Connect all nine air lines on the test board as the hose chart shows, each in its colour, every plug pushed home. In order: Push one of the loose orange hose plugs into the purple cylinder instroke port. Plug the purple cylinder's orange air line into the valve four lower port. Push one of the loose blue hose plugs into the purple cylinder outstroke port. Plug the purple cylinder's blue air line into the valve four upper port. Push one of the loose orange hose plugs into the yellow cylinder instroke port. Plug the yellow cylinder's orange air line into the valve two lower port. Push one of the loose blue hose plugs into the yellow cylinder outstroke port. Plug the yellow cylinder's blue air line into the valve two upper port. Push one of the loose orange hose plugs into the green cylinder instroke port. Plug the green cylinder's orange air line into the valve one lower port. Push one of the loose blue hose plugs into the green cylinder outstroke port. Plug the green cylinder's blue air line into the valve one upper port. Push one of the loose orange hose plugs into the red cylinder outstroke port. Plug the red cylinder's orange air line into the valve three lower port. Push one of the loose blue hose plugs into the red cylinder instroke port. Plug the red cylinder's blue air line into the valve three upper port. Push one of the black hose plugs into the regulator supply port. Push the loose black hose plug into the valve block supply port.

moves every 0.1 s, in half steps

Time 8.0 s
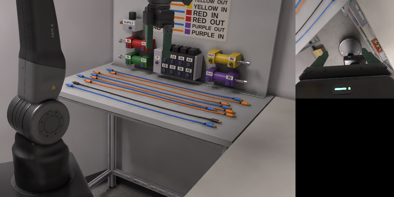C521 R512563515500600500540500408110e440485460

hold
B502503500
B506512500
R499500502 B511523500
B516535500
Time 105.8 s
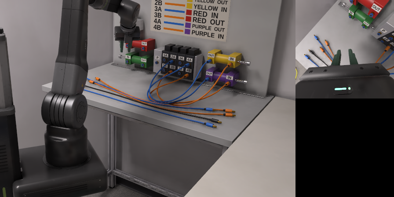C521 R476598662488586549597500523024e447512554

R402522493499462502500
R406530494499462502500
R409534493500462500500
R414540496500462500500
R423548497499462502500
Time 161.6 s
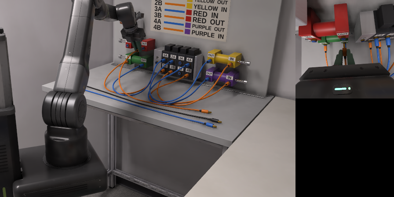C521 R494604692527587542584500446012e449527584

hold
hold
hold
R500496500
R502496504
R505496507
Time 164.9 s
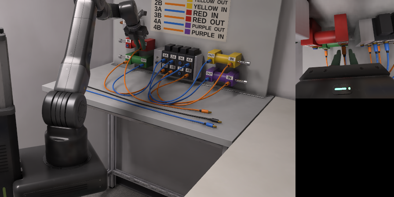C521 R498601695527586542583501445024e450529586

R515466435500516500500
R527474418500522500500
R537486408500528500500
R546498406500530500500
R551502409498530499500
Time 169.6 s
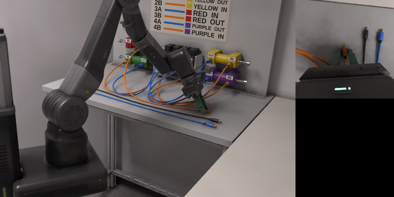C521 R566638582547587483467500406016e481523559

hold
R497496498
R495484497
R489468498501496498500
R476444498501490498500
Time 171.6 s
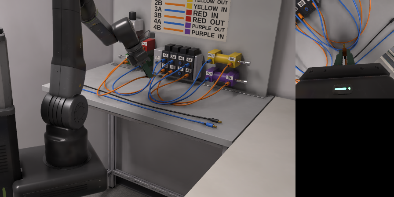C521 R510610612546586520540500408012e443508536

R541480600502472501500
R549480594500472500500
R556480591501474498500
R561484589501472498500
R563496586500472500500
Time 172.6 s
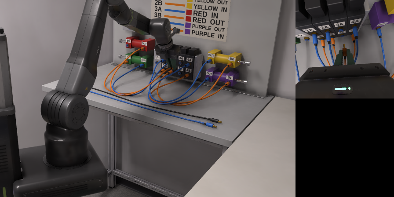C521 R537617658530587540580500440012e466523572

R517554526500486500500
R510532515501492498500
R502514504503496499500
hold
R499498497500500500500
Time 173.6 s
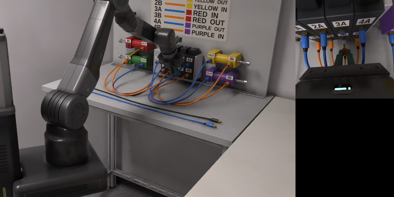C521 R540626663527586542584500446012e471529578

R507498509
R505498507
R505498507
R505498507
R506498506
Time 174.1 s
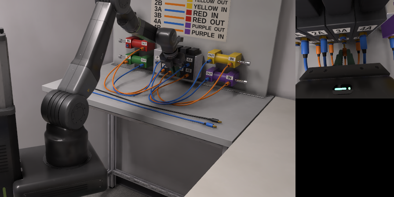C521 R542626666527586542584500446012e472530580

R506498506
R507498509
R507500509
R507500509
R508500510
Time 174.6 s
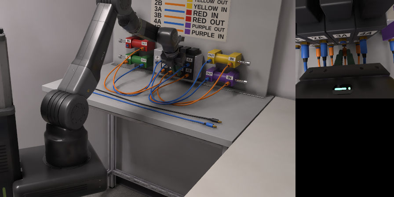C521 R543626668527587542584500446012e473532582

R509500512
R510500515
R511500513
R511500513
hold
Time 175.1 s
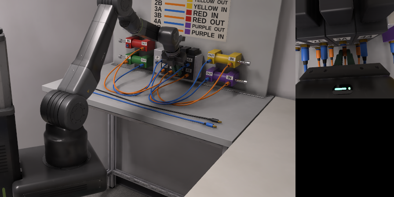C521 R544626669526587541584500446012e474533583

R502500501501500498500
hold
R502500501503500499500
hold
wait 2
R503500502
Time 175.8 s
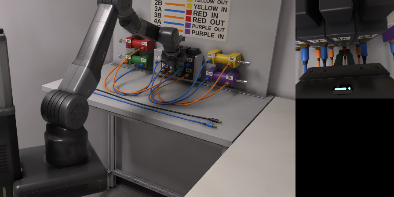C521 R544626669526587542584500446012e474533583

R506498506
R508498510
R508498510504500498500
hold
R508498510
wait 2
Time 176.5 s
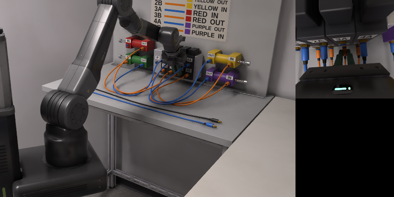C521 R544626669526587542584501446012e474533583

R504498505
R501498498502500497514
R499498497502500497512
hold
hold
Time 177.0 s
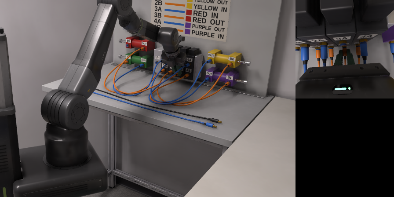C521 R544626669527587542584500446012e473532582

hold
hold
hold
hold
R498496496
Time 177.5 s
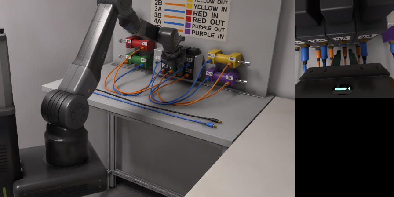C521 R544626669527586542584500446024e473532582

R495486493
R492472486500498500500
R480446474500490500500
R470426464500480500500
R454418457500472500500
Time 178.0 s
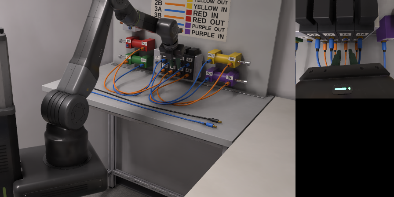C521 R539613663523586545589500455024e470526575

R440426456499468502500
R423444462499464502500
R408466467500464500500
R398484473500464500500
R391494476499464502500
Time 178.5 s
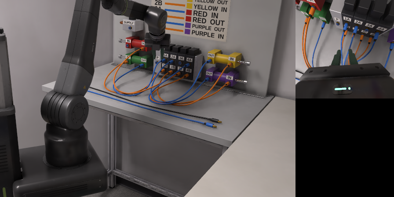C521 R515603654507586550599500487024e459516559

R390500477499464502500
R390502477500464500500
R392506478500464500500
R393508481499464502500
R392510483499464502500
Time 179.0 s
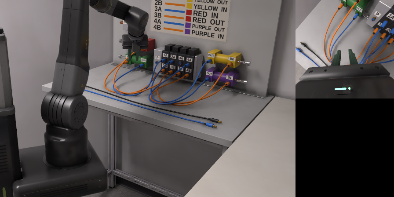C521 R486604649490586549598500520024e449511550

R392510483499466502500
R391512485499466502500
R391512485500464500500
R393514488500464500500
R393516493501464503500
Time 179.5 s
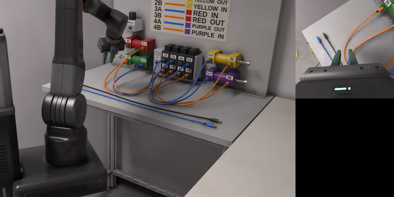C521 R457608646475587543586499551024e443510545

R392520495501464503500
R392524495500464500500
R393526497500464500500
R395526501499466502500
R406530503499468502500
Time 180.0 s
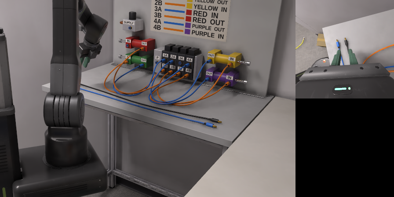C521 R427615646462587533565500576024e438510549

R417536503500470500500
R442532503502480501500
R466524503501488503500
R487514502
hold
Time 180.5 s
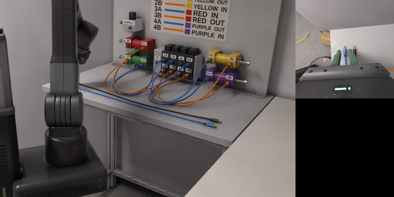C521 R416622647458586527554500584024e435513557

hold
R501498498
hold
hold
hold
R502498501
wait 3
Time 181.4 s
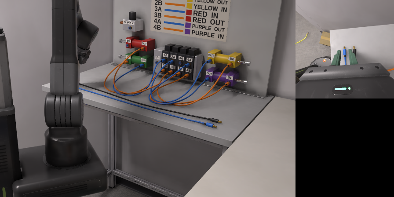C521 R416622647457586527554500584024e435513557

R501518498
R500536496
R500552496
R499556495
R499548497
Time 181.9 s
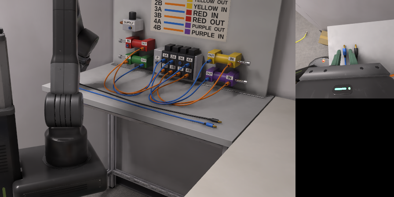C521 R416632646457586527554500584024e434515564

R499534497
R502520497
R501512498
R501506498
R501504498
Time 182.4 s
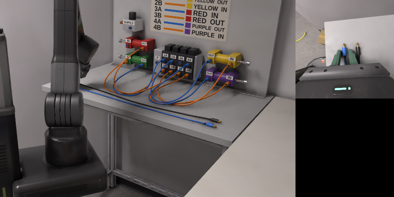C521 R416638646457586527554500584024e434517568

hold
hold
R501500498500500500476
hold
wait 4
R501498498
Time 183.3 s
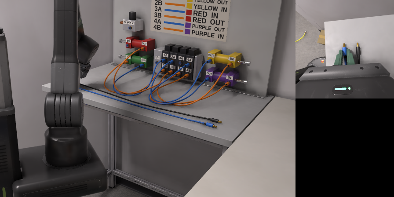C521 R416638646457586527554500584012e434517568

R502486501500504500500
R503470502500508500500
R509450508500516500500
R514436515500524500500
R524438523500532500500
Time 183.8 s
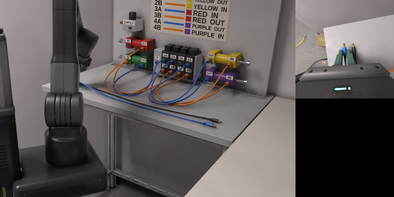C521 R418628648461586532564500577012e434514561

R534446529500536500500
R542452536501538498500
R545458542501538498500
R548462544500538500500
R553466545500538500500
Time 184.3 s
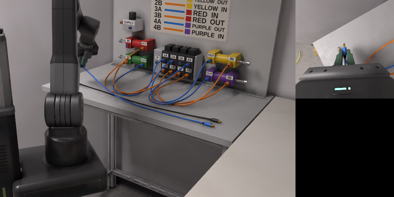C521 R429616659475587543586500551012e435513557

R553470545500538500500
R552474546501538498500
R552478549503538499500
R552480549503538499500
R553482547500538500500
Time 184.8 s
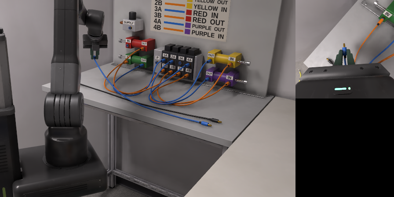C521 R443609672491586550599500517012e436515562

R552484546500538500500
R552484546500538500500
R551484548501538498500
R552486549501538498500
R554488550503538499500
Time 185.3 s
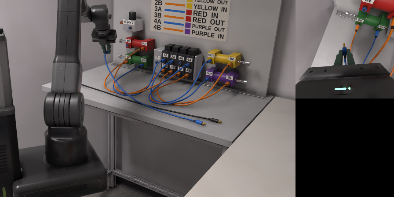C521 R457605686509587549598500482012e437519573

R551490551502538501500
R548488553500538500500
R547488555501534498500
R545492554501530498500
R535494544500520500500
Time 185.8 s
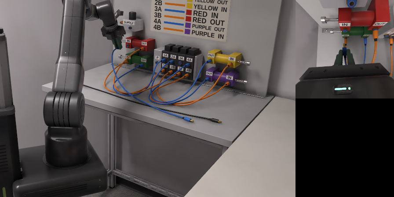C521 R470603701525587543587500450012e439529588

R521496531500512500500
R510496515
hold
R499496497
hold
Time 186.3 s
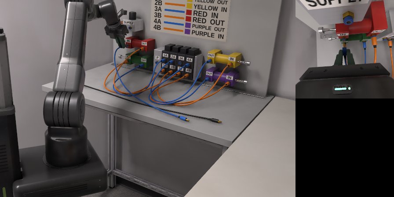C521 R473603705527587542584500446012e440533592

hold
hold
hold
hold
R498498496
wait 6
R501498498
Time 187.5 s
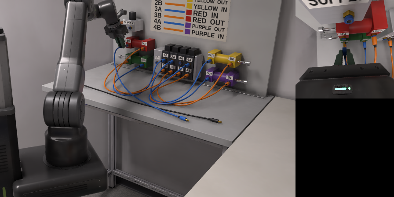C521 R473603705527587542584500446012e440533592

R502498501
R505500503
R508500507
R508500507
R506500506
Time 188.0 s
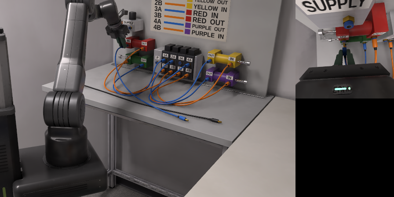C521 R474603707527587542584500446012e440534594

R506500506
R508498507
R508498507
R508500507
R507500509
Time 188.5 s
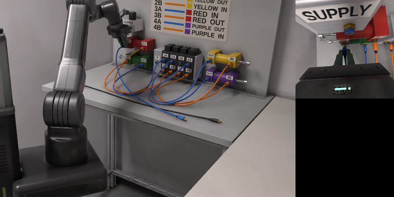C521 R476603709527587542584500446012e441536596

R508500510
R508500510503500499500
R512502512
R512502514
hold
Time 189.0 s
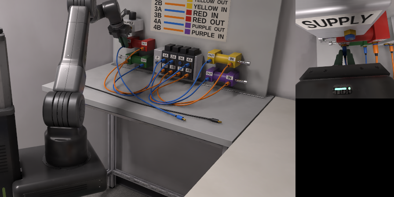C521 R477603711527587542584500446012e442538598

hold
R505500503
R501500498503500499515
R501500498501500498512
hold
hold
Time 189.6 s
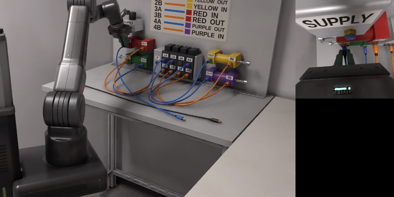C521 R477603711527586542584500446014e441537597

hold
hold
R499496495
R497486489502502501500
R496474479502504501500
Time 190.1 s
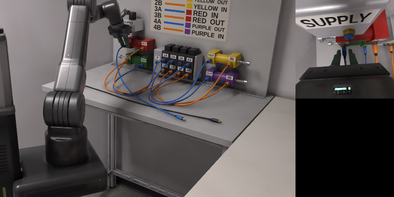C521 R477603711528586542584500446024e441536596

R499464455500512500500
R504464430500520500500
R515472411500526500500
R527486402500532500500
R535498400500534500500
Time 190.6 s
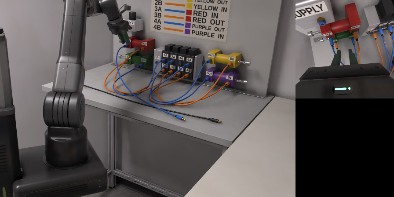C521 R480596692535586537572501430024e441525582

R538504399500534500500
R537508397497536501500
R537510394497536501500
R540510396498534499500
R542510397500534500500
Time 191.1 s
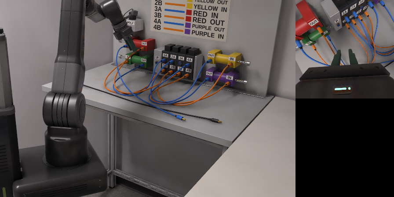C521 R490598664545586523546500411024e442517567

R541512399500536500500
R543514400498536499500
R540516400498534499500
R540516400500534500500
R542516401500534500500
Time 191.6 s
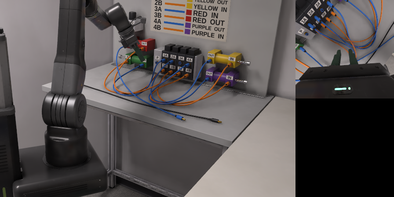C521 R501602637550586508515501401024e444512555

R543516402500534500500
R545516403500536500500
R545514403500536500500
R544516405497534501500
R544518405497534501500
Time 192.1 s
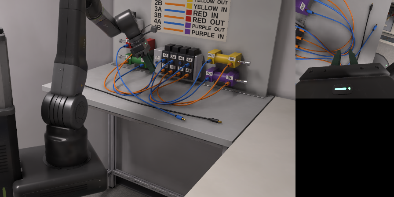C521 R513607611550586492482501402024e447510547

R544520405500534500500
R544518405500534500500
R545518403498536499500
R545522403498536499500
R548524406500534500500
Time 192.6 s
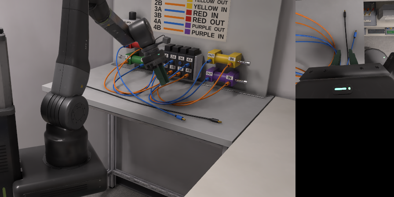C521 R526612586544587476451500413024e451510543

R549526408500534500500
R547532416498532499500
R542536428498526499500
R532530449500518500500
R520520470501510498500
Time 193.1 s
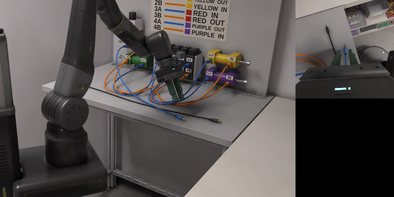C521 R538621565535587465430500429024e459511544

R508510486499504497500
hold
R499498502500500500500
hold
R500500500
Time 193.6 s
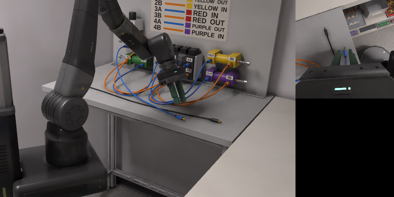C521 R539622564535586464429500430024e461512545

hold
hold
hold
R500500500
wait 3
R498516499
